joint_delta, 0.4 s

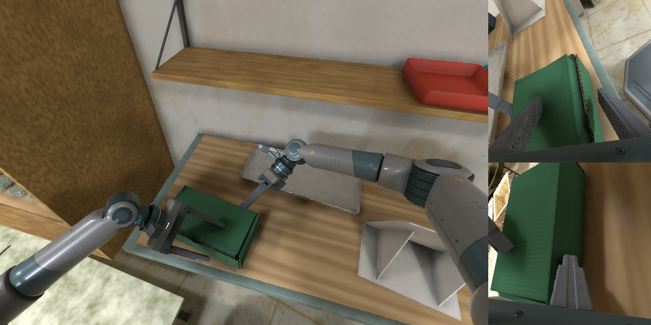R joints 65 29 -90 82 -60 59 -16, 547 -2 895, -35 66 -67, 63 -36 -69, 0. L joints 16 45 -36 127 77 -68 -74, 410 93 924, 0 -74 -67, -83 37 -41, 90. Torso joints 814. Base. Head 0 46. Camera 136 1 1540, 69 0 -72, 0 -100 0

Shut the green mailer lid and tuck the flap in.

L497498496490498502492499 B500500500
